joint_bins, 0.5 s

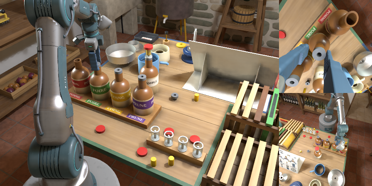R joints -1 26 92 0 55 90, 621 15 212, 11 0 -99, 99 3 11, 48. Torso joints 89. Base. Camera -410 -293 829, 79 9 -61, 8 -100 -4

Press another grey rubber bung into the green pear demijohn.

134 120 118 129 146 122 135 128 128 128 128
